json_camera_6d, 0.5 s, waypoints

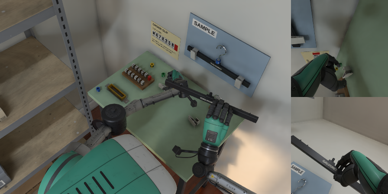R 245 26 977, 40 -74 55, -9 -63 -77, 18, tips 15 25 124, 21 58 125, 4 57 126, -13 56 122, -27 54 109. L 112 -62 1436, -58 16 80, -53 67 -52, 29, tips 15 -16 124, 15 -77 125, 6 -43 74, -10 -40 66, -22 -39 60. Base. Camera 1144, 0 -61 -79
{"right": {"position": [0.245, 0.026, 0.977], "rotation": [-0.910, -0.260, 0.322, -0.095, -0.626, -0.774], "gripper": 0.018, "thumb": [0.015, 0.025, 0.124], "index": [0.021, 0.058, 0.125], "middle": [0.004, 0.057, 0.126], "ring": [-0.013, 0.056, 0.122], "little": [-0.027, 0.054, 0.109]}, "left": {"position": [0.112, -0.062, 1.436], "rotation": [0.616, 0.728, 0.301, -0.533, 0.667, -0.520], "gripper": 0.029, "thumb": [0.015, -0.016, 0.124], "index": [0.015, -0.077, 0.125], "middle": [0.006, -0.043, 0.074], "ring": [-0.010, -0.040, 0.066], "little": [-0.022, -0.039, 0.060]}, "base": [0.000, 0.000, 0.000]}

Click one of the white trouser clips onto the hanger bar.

{"right": {"position": [0.245, 0.026, 0.977], "rotation": [-0.911, -0.260, 0.321, -0.095, -0.626, -0.774], "gripper": 0.004, "thumb": [0.014, 0.052, 0.116], "index": [0.020, 0.044, 0.119], "middle": [0.005, 0.049, 0.122], "ring": [-0.012, 0.051, 0.120], "little": [-0.027, 0.054, 0.109]}, "left": {"position": [0.115, -0.048, 1.459], "rotation": [0.616, 0.728, 0.301, -0.534, 0.667, -0.520], "gripper": 0.029, "thumb": [0.015, -0.016, 0.125], "index": [0.015, -0.076, 0.125], "middle": [0.006, -0.044, 0.074], "ring": [-0.010, -0.040, 0.066], "little": [-0.021, -0.039, 0.059]}, "base": [0.000, 0.000, 0.000]}
